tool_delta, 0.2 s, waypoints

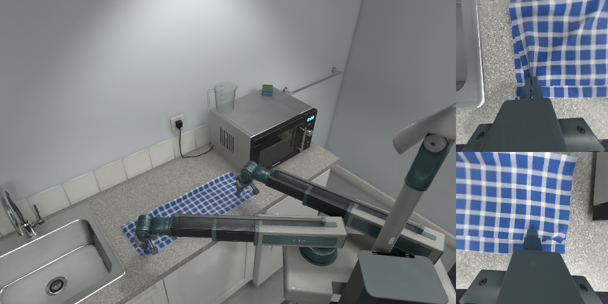R 58 1175 1127, -20 94 27, 81 1 58, 0. L -360 1176 808, -20 94 26, 76 -2 65, 3. Camera 2107, 0 62 78, 100 0 0

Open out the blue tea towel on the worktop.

R500501492501509500501 L499501492500509500502
